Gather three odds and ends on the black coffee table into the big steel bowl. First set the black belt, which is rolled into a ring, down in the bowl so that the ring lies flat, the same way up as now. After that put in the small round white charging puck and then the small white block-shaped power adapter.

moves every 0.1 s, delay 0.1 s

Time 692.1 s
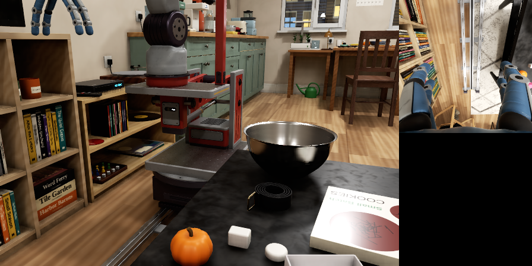C516 R410494474500600500592500462126t518426647i518574647m482574647r482426647e455388544

hold
B505500500
B518500500
B535500500
B546500500
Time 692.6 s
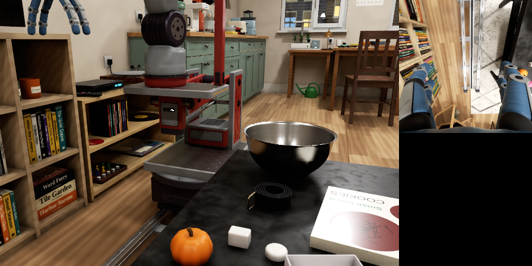C516 R407494467500600500592500462126t518426647i518574647m482574647r482426647e453388537

B548500500
B540500500
B526501500
B509501503
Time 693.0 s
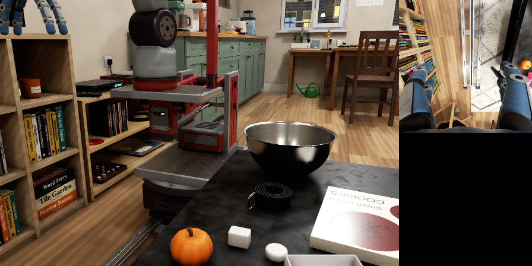C516 R400495451500600500592500462126t518426647i518574647m482574647r482426647e446388521

B500499514
B498499530
B499501546
B500500557
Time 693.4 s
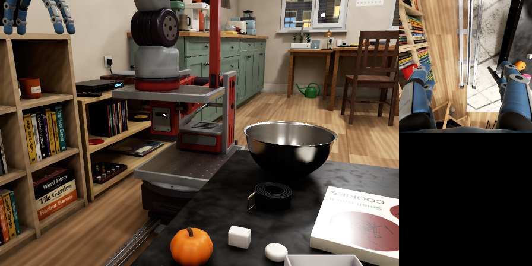C516 R414494444500600500595500470126t518426647i518574647m482574647r482426647e454388518

B500499560
B500500555
B500501543
B501500526
